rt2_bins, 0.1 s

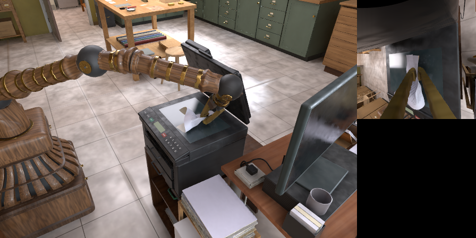R 890 -684 880, 11 57 -81, 9 -82 -57, 2. Camera 311 -1480 1585, 38 71 -59, 87 -49 -3

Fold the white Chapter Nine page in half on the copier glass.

0 128 127 127 118 126 126 205
